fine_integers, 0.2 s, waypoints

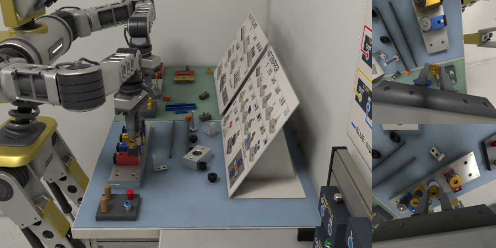R 331 -90 99, -1 1 -100, -25 -97 0, 24. L 325 116 129, 0 0 -100, -91 41 0, 24. Base. Camera 583 -1149 676, -9 88 -46, 100 8 -3
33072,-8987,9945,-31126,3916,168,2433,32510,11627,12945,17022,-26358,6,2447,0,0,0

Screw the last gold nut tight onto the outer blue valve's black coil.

33459,-9030,10045,-29585,10629,13,1230,32563,11621,12919,17016,-26352,-2,1172,-7,2,1
